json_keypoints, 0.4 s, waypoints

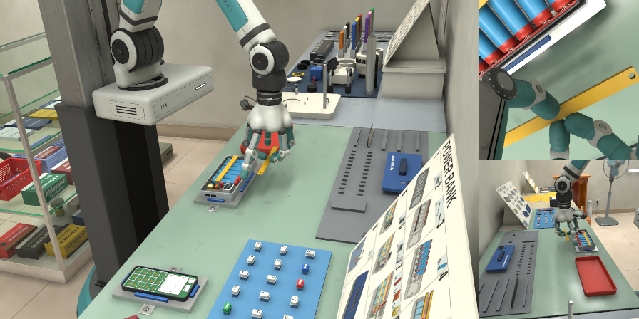R 494 -77 824, -3 -4 -100, 98 18 -3, 9, tips 0 -13 131, 99 -32 140, 8 10 132, -7 10 133, -99 -32 140. Base. Camera 972 -1015 1343, -46 77 -44, 87 48 -7
{"arm": {"points": [497.1, -72.1, 944.3, 479.5, -79.2, 824.9, 508.3, -73.9, 824.0], "thumb": [0.0, -13.2, 131.5], "index": [98.7, -32.2, 139.6], "middle": [7.5, 10.4, 131.9], "ring": [-6.6, 9.9, 132.8], "little": [-99.4, -32.3, 139.8]}, "base": [0.0, 0.0, 0.000]}

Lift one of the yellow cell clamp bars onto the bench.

{"arm": {"points": [569.2, -62.8, 928.3, 555.3, -66.5, 808.4, 580.2, -61.9, 808.1], "thumb": [0.0, -10.5, 129.5], "index": [100.3, -33.1, 138.9], "middle": [6.0, 9.1, 130.5], "ring": [-6.3, 8.0, 132.1], "little": [-99.8, -32.6, 139.2]}, "base": [-0.3, 0.2, 0.000]}
